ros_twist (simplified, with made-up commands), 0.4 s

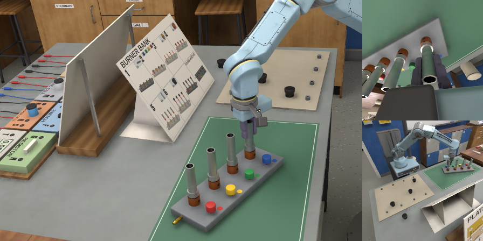R 509 405 108, 0 0 -100, -63 -78 0, 20. Base. Camera 257 1522 860, 31 -80 -52, -95 -30 -11

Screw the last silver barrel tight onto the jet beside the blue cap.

twist: {linear: {x: 0.006, y: -0.004, z: 0.000}, angular: {x: 0.00, y: 0.00, z: -0.75}}
gripper: {position: 0.010}
cmd_vel: {linear: {x: 0.000, y: 0.000}, angular: {z: 0.000}}
